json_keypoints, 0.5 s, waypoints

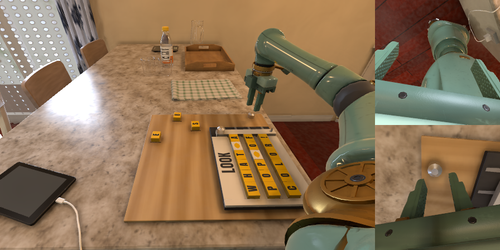R 400 -652 66, 1 2 -100, -89 45 0, 34. L 320 189 315, 0 0 -100, 0 -100 0, 110. Base. Head -45 36. Camera 154 -62 405, 57 -57 -59, -71 -71 0
{"right": {"points": [398.8, -654.6, 186.4, 424.0, -664.7, 66.4, 375.5, -640.2, 66.5]}, "left": {"points": [320.0, 188.4, 434.9, 319.9, 123.6, 314.8, 319.9, 253.6, 315.0]}, "base": [0.0, 0.0, 0.000], "head": [-0.785, 0.628]}

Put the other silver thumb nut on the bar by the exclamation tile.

{"right": {"points": [399.1, -657.5, 180.7, 425.0, -667.6, 60.8, 375.2, -645.9, 60.6]}, "left": {"points": [320.4, 188.6, 434.8, 320.2, 123.8, 314.7, 320.2, 253.8, 314.9]}, "base": [0.0, -0.1, 0.000]}
